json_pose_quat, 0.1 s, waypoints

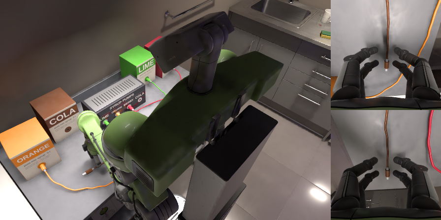R 370 -520 64, 0 -3 -100, 100 -3 0, 34, tips 19 -25 146, 18 25 147, -18 25 147, -18 -25 146. L 383 176 59, 0 2 -100, -99 12 0, 34, tips 18 25 146, 18 -25 147, -18 -25 147, -18 25 147. Base. Camera -217 412 1025, 45 -51 -73, -72 -70 4
{"right": {"position": [0.370, -0.520, 0.064], "rotation": [0.009, 0.717, 0.696, -0.010], "gripper": 0.034, "thumb": [0.019, -0.025, 0.146], "index": [0.018, 0.025, 0.147], "middle": [-0.018, 0.025, 0.147], "ring": [-0.018, -0.025, 0.146]}, "left": {"position": [0.383, 0.176, 0.059], "rotation": [0.007, -0.663, 0.749, 0.007], "gripper": 0.034, "thumb": [0.018, 0.025, 0.146], "index": [0.018, -0.025, 0.147], "middle": [-0.018, -0.025, 0.147], "ring": [-0.018, 0.025, 0.147]}, "base": [0.000, 0.000, 0.000]}

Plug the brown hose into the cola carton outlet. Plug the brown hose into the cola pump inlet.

{"right": {"position": [0.370, -0.521, 0.064], "rotation": [0.006, 0.716, 0.698, -0.008]}, "left": {"position": [0.383, 0.175, 0.060], "rotation": [0.010, -0.662, 0.750, 0.008], "gripper": 0.035, "thumb": [0.019, 0.024, 0.146], "index": [0.018, -0.026, 0.147], "middle": [-0.018, -0.025, 0.146], "ring": [-0.018, 0.024, 0.147]}, "base": [0.000, 0.005, 0.002]}
